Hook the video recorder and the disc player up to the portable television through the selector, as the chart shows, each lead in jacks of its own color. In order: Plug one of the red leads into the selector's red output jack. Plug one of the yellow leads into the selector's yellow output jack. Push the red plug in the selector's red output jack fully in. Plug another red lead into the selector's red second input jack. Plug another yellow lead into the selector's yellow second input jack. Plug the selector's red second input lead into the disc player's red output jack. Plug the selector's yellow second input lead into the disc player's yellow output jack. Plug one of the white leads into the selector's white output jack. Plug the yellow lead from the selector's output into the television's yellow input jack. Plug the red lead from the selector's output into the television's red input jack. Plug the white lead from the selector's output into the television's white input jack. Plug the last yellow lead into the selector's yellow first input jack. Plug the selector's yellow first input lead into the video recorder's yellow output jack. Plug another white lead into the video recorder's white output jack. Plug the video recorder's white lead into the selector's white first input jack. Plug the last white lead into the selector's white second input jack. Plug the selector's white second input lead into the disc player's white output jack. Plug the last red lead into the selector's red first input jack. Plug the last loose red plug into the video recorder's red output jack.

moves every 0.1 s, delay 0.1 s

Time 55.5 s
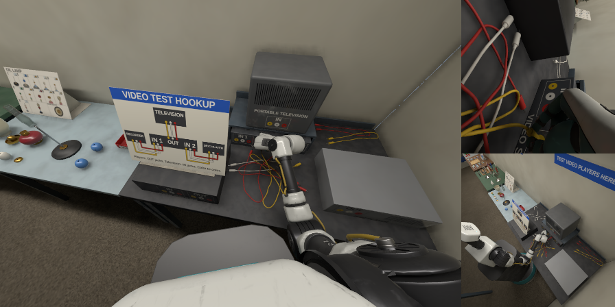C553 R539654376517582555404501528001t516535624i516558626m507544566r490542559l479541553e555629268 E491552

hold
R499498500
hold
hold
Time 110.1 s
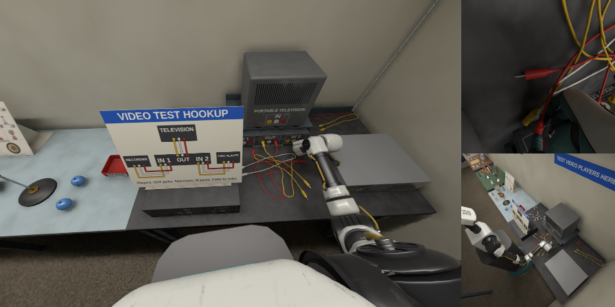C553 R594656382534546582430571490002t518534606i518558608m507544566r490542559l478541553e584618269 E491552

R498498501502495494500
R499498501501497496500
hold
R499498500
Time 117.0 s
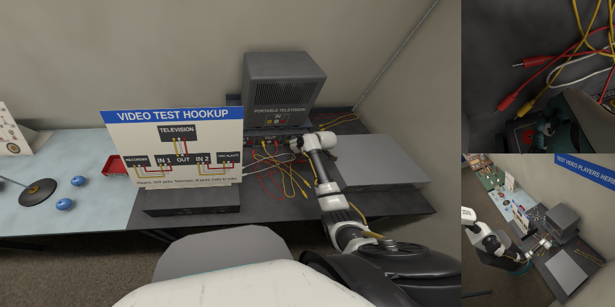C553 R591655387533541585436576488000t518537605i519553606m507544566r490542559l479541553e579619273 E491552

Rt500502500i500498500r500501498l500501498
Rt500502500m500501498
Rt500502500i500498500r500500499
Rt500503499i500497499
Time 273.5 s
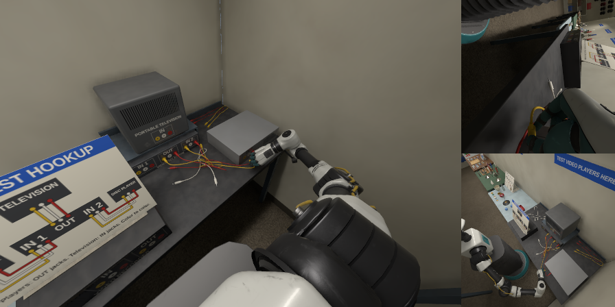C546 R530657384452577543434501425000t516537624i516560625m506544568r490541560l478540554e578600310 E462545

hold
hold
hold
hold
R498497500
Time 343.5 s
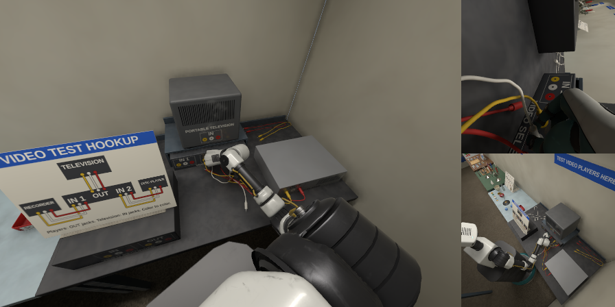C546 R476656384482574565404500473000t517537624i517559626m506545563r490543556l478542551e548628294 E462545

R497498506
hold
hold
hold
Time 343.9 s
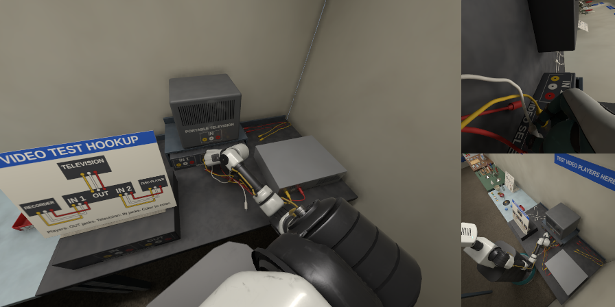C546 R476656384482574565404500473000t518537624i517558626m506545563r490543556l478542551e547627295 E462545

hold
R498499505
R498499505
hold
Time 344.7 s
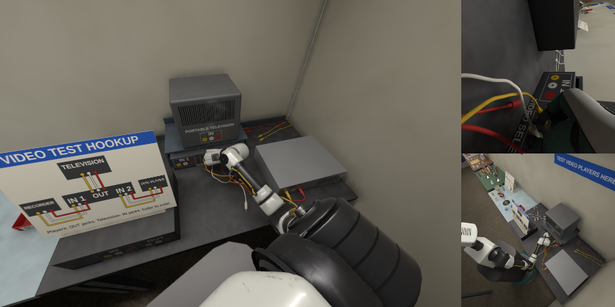C546 R476656385482574565404500473000t518537624i517558625m506545563r490543556l478542551e547627295 E462545

R499499502
R499499500
R500499499
R500498498
R500498497
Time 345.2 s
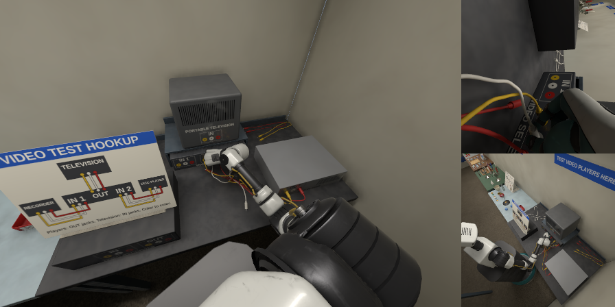C546 R476656385482574565404500474000t517537624i517558625m506545563r490543556l478542551e547627294 E462545

R500499496
R500499496
hold
hold
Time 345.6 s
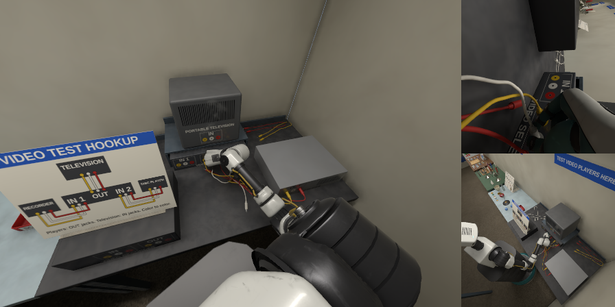C546 R476656384482574565404500474000t515537624i517558625m506545563r490543556l478542551e548628293 E462545

Rt501509497i501491497
Rt501500500i500499500
Rt500498500i500502500
Rt500496500i500504500
Rt500494500i499506500m500500502r500499502l500499501
Ri499504500m500499505r500497503l501497503
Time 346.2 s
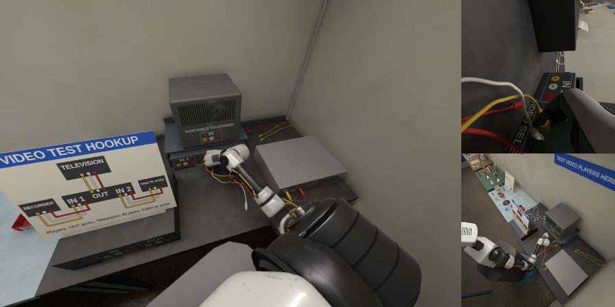C546 R476656383482574565404500474004t515534625i517560626m506545563r490543556l478542551e548628293 E462545

Ri499503500m500499503r500498506l500499504
Ri499502500m500499507r500499504l500499503
Ri498502500m500500505r500500503l501499505
Ri498503500m500500505r500500502
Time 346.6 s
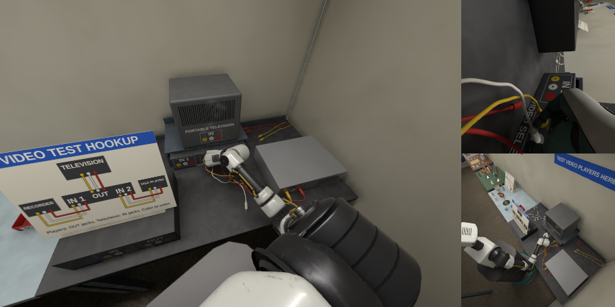C546 R476656383482574565404500474009t515530624i516563625m506543568r490540561l478540554e548628293 E462545

Rr500500502l500500504
Rt500498500m500500502r500500502l500500502
Rr500500502
R499497498r500500502
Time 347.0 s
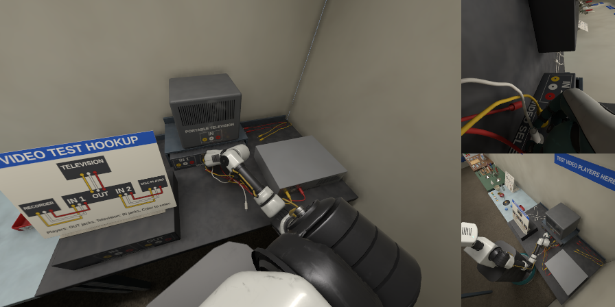C546 R476656383482574565404500474009t515530624i515564625m507543573r490540564l479539559e548628293 E462545

R500490494499500499500
R503483489498500499500
R508476482497500499500t500501500i500499500
R514473477497499499500t500501500
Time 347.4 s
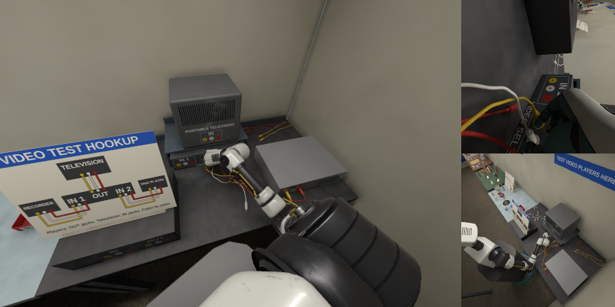C546 R477653381483575564404500474012t515528624i515566625m507543574r490540566l479539560e550627293 E462545

R523474472497498499500
R530479470497498499500
R530484472497498499500
R525487476497498499500
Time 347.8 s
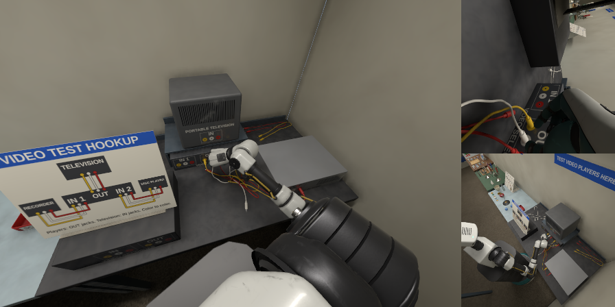C546 R485644371483577561404501472011t515529624i515565625m507543574r490540566l479539560e568621293 E462545

R519490482
R513493487
R506496492499499500500
hold
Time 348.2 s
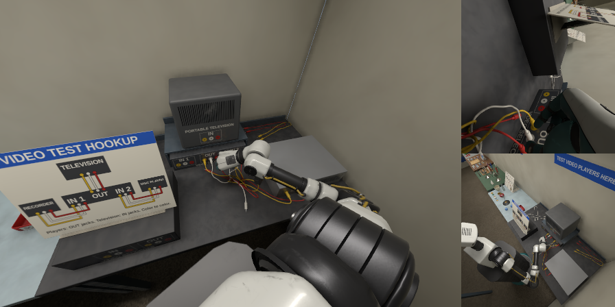C546 R493640364482579558404501470011t515529624i515565625m507543574r490540566l479539560e587604295 E462545

hold
hold
hold
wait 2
R498499501
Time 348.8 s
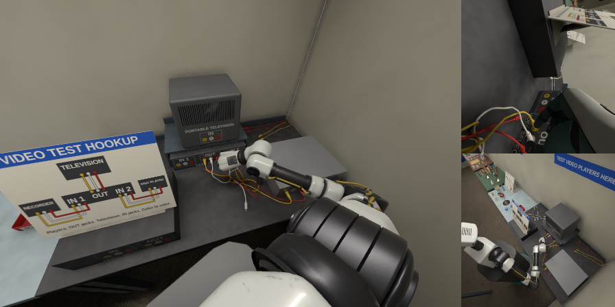C546 R494640363482580558405500470011t515529624i515565625m507543574r490540566l479539560e589601296 E462545

hold
hold
R499498499
hold
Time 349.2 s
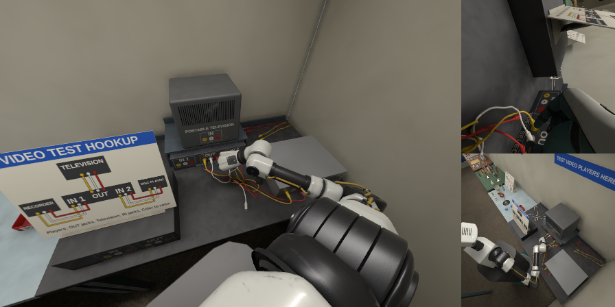C546 R494640363482580558405500470011t515529624i515565625m507543574r490540566l479539560e588602296 E462545

B500501499
B499506491
B498515477
B496525460
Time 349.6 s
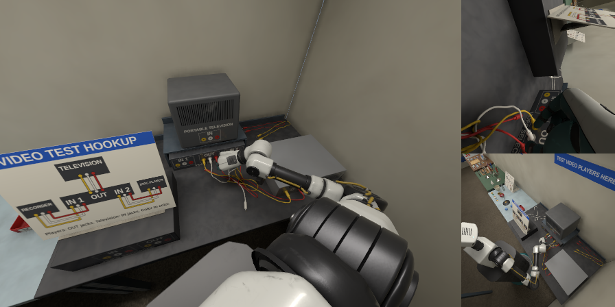C546 R494640362482580558405500470011t515529624i515565625m507543574r490540566l479539560e588602297 E462545

B496535446
B495542435
B495546429
B495546427
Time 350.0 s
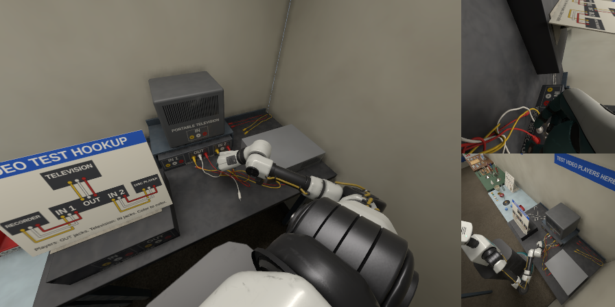C546 R493639363482579558405500470011t515529624i515565625m507543574r490540566l479539560e588602297 E462545

B496544429
B496539438
B496532449
R499500501 B497522466
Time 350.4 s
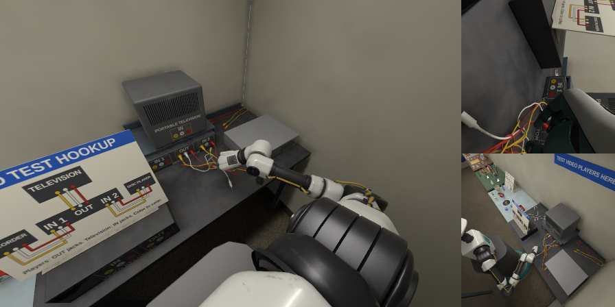C546 R494640363482580558405500470011t515529624i515565625m507543574r490540566l479539560e589601300 E462545

B498510483
hold
hold
hold
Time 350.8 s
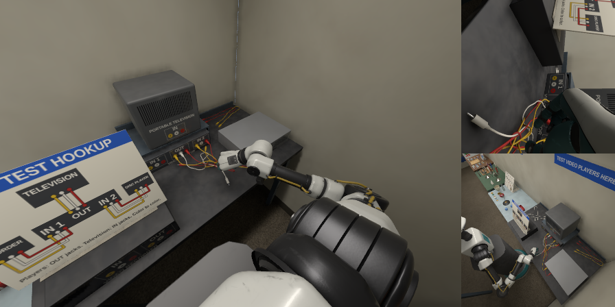C546 R495640363482580558405500470011t515529624i515565625m507543574r490540566l479539560e590601297 E462545

hold
hold
hold
hold
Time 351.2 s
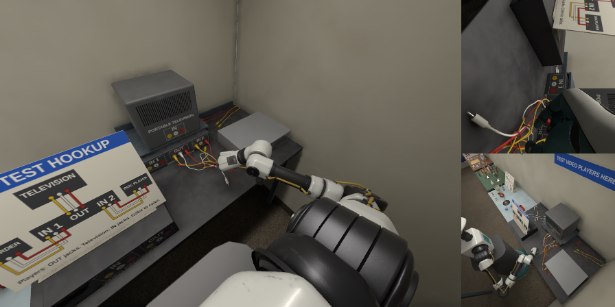C546 R494640363482580558405501470011t515529624i515565625m507543574r490540566l479539560e589602296 E462545

hold
R499500504499497499500
R499500507499493499500
R499500512498489498500
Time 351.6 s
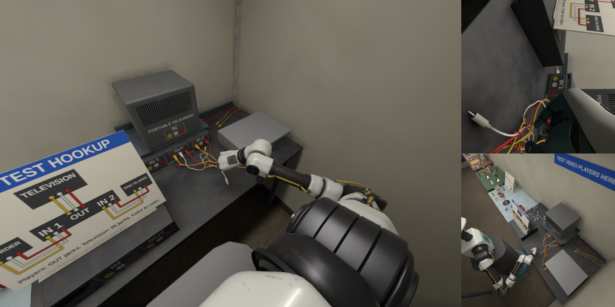C546 R494640364481580557406501467011t515529624i515565625m507543574r490540566l479539560e588601297 E462545

R501501516498487498500
R500501518497485498500
R500500519497483497500
R499500518497483497500
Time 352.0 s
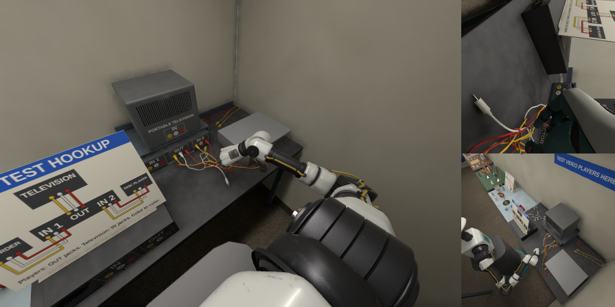C546 R494641370473582550413502450011t515529624i515565625m507543574r490540566l479539560e585600304 E462545

R500500519497483497500
R500500519497483497500
R501500520497483497500
R501501520497483497500
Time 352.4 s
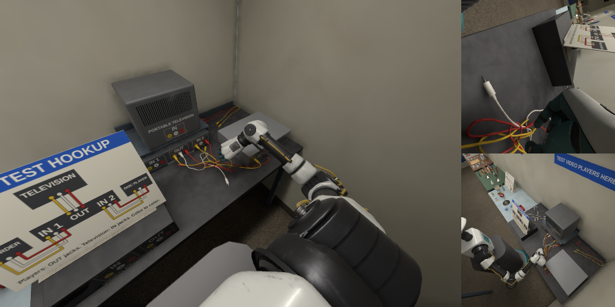C546 R494642377466585539428503431011t515529624i515565625m507543574r490540566l479539560e572605311 E462545

R501501520496483497500
R500501517497485497500
R501501514498487498500
R501501510499491498500
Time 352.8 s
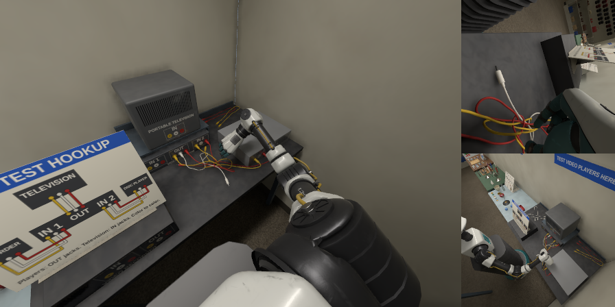C546 R495643384461588527445501417011t515529624i515565625m507543574r490540566l479539560e554606320 E462545

R500499506499493498500
R500499502
hold
hold
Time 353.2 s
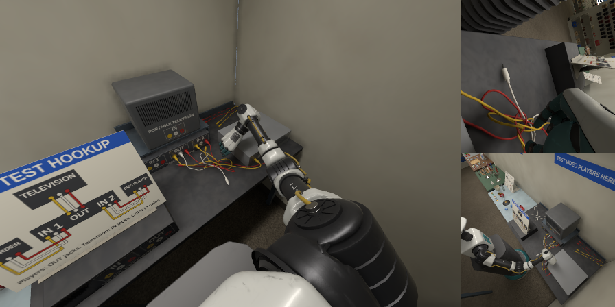C546 R495644387460589522452501412011t515529624i515565625m507543574r490540566l479539560e545604324 E462545

R500498499500500500500
hold
hold
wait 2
R500497498
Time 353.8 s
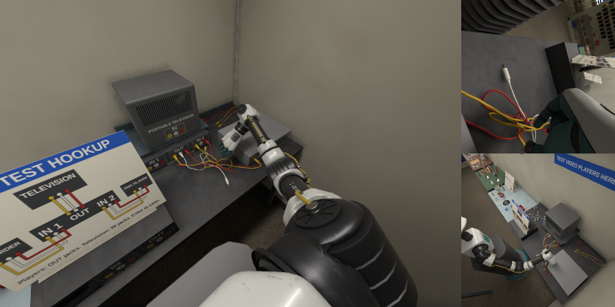C546 R495644387460589522452500412011t515529624i515565625m507543574r490540566l479539560e545604324 E462545

R501497497
R501497497
hold
hold
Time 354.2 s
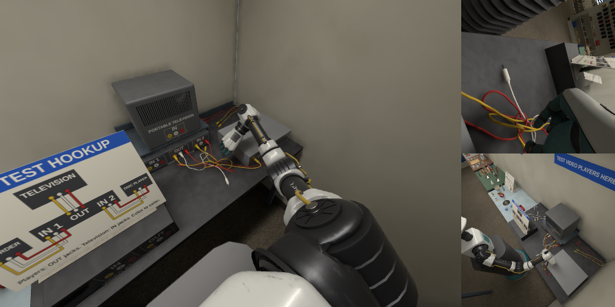C546 R495643387460589522452501412011t515529624i515565625m507543574r490540566l479539560e545604324 E462545

hold
R498500498500498500500
R497503497501497501500
R496505496501495501500
R497506495501493501500
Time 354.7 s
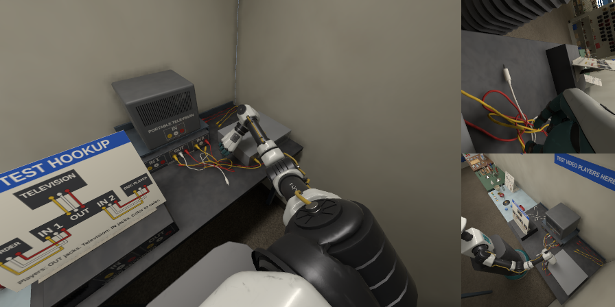C546 R494645386459588522455501411011t515529624i515565625m507543574r490540566l479539560e544604324 E462545

R496508496501492502500
R496510496501493502500
R497511497500495501500
R497511497500497500500
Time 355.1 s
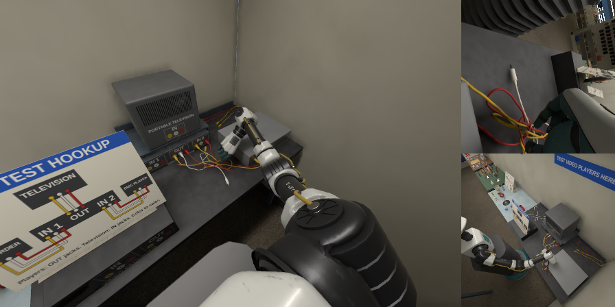C546 R493649385455587518464500407011t515529624i515565625m507543574r490540566l479539560e541604325 E462545

R498510498
R500509498501499500500
R500505498
R500503498
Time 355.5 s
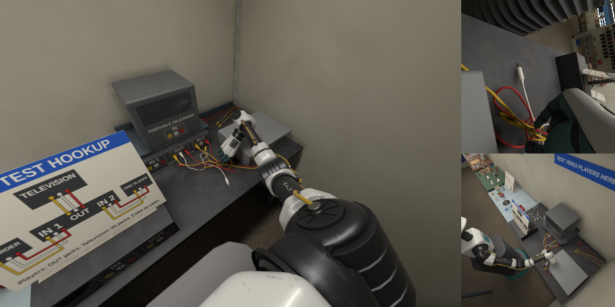C546 R492653385454587517466501406011t515529624i515565625m507543574r490540566l479539560e538605325 E462545

R500501498
hold
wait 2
R500500498t500505500i501495500
R500501498
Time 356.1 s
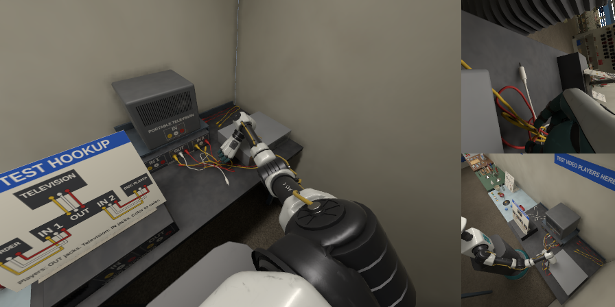C546 R492654385454587517466501406011t515529624i515565625m507543574r490540566l479539560e537605325 E462545

Rt500505500i500495500
Rt500504500i500495500
Rt500504500i500495500
Rt500504500i501495500
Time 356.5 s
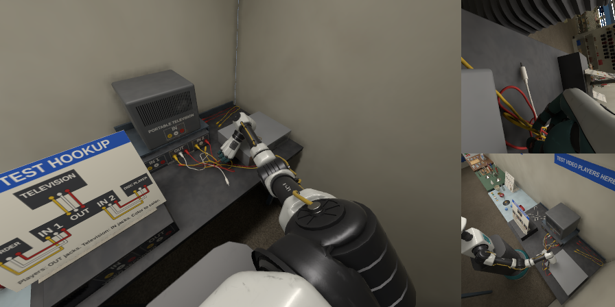C546 R492655385454587517466501406002t515535624i516559626m507543574r490540566l479539560e537605325 E462545

Rt500505500i501495500
Rt500505500i501495500
hold
Rt500506498i501493498
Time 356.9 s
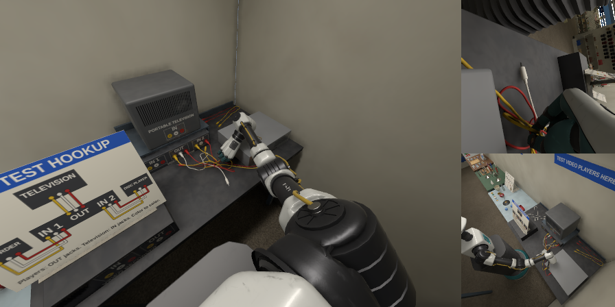C546 R492655385454587517466501406000t515540625i517553626m507543574r490540566l479539560e537605325 E462545

Rt501512495i502487495m500500497r500500497l500500498
R500497499500501500500t502518493i503481492l501500497
R501495498t502518493m500500497r500500497
R501493498m500500497r500500497l501501497
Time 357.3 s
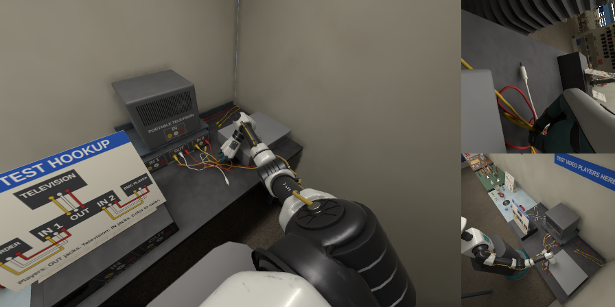C546 R492655385454587518465501406000t515542624i517551625m507543571r490540563l479539557e537605325 E462545

R502492497500501500500m500500497r500500497
R501491497m500500497r500500497l500500498
R502491498500501501500m500500497r500500497l500500498
R502492498m500500497l500500498
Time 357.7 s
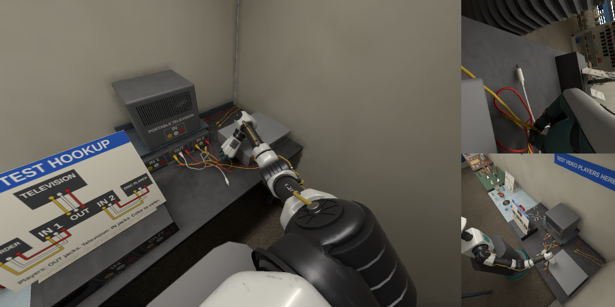C546 R493653384454587518464500407000t515542624i517551626m507543567r490540560l479539554e539605324 E462545

R502493498m500500497r500501498l500501498
R501493497500501500500
R501492498m500501498l500501499
R501492497501501500500r499501499l500501499
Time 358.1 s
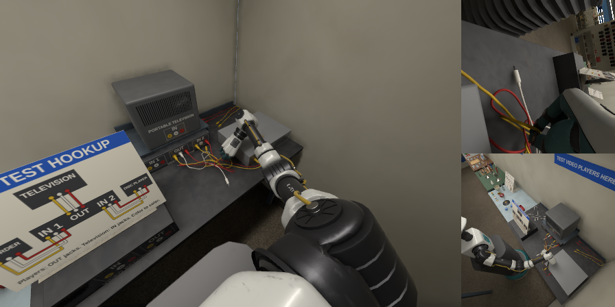C546 R494650384454587518463500407000t514542624i517551626m507544564r490541557l479540552e541605324 E462545

R502492497501501501500m500501499
R502492496r500501499l500501499
R502492497500501500500r500502499
R501492496500501500500
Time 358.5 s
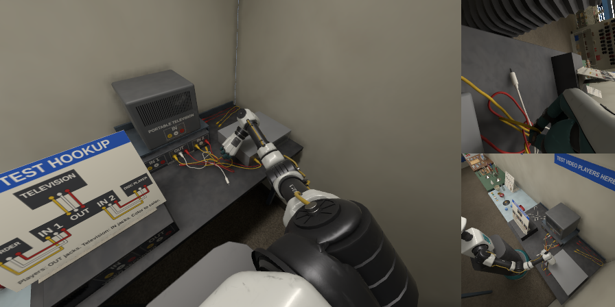C546 R494648383454586520462501407000t514542624i517551626m507545563r490542556l478542551e545606323 E462545

R503493496500502500500
R504494496
R504495495500501501500
R503494495500501501500
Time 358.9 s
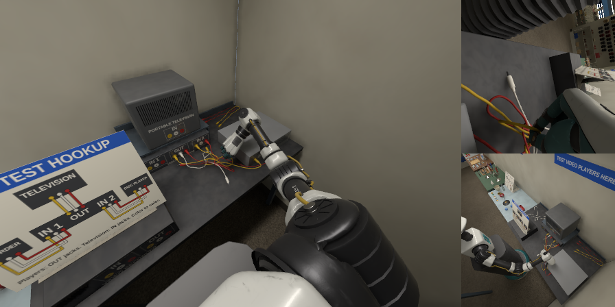C546 R495646383454586520460501408000t514542624i517551626m507545563r490543556l478542551e548606322 E462545

R503495495500501500500
R504495495500501500500
R504496494500501500500
R504496494500501500500
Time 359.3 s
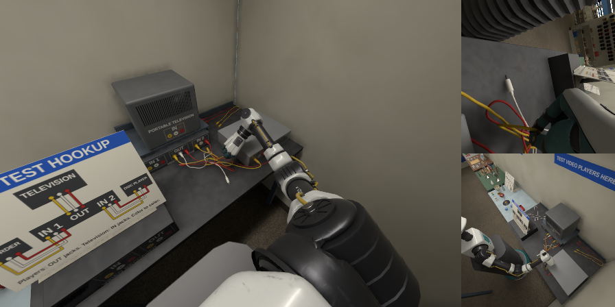C546 R497645381454586521459500409000t514542624i517551626m507545563r490543556l478542551e551606321 E462545

R504496494500501500500
R504496494500502500500
R504497493
R504498493500501500500
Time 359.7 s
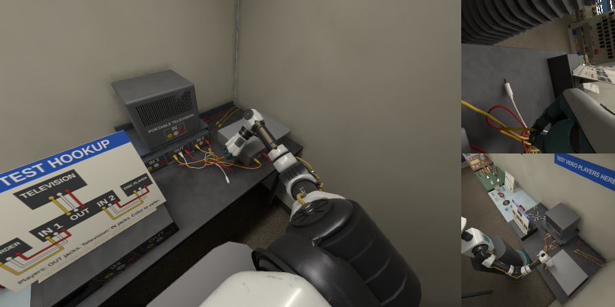C546 R498644379455586522457500410000t514542624i517551626m507545563r490543556l478542551e556606320 E462545

R504497494500501500500
R504497494
R505497494500501500500
R505497494500501500500
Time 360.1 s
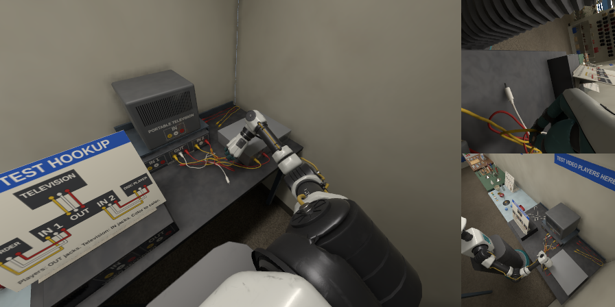C546 R500644377455586522456500410000t514542624i517551626m507545563r490543556l478542551e560605318 E462545

R505497494500501500500
R505497494500501500500
R504497494
R504497494500501500500
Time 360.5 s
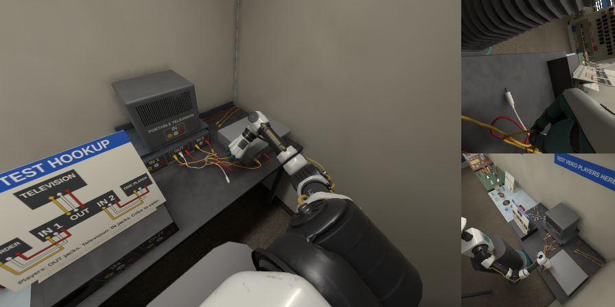C546 R502644376455586523454500411000t514542624i517551625m507545563r490543556l478542551e564604317 E462545

R504497494500501500500
R504497494500502500500
R504497493
R504497493
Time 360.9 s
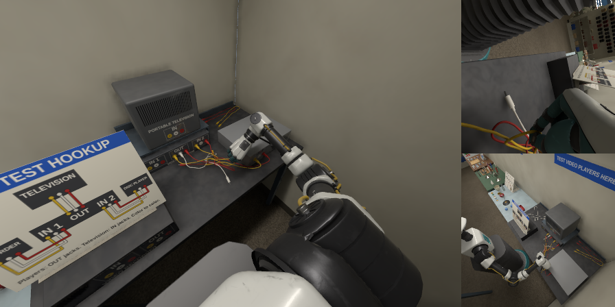C546 R504643374456587524453500412000t514542624i517551625m507545563r490543556l478542551e568603316 E462545

R504497493500501500500
R503497494
R503497494500501500500
R503497494500501500500
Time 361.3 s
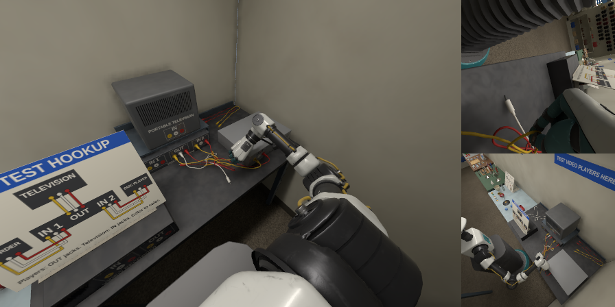C546 R505643372456587524452500412000t514542624i517551625m507545563r490543556l478542551e573601314 E462545

R504497494
R504497494500501500500
R504497494
R504498494500501500500
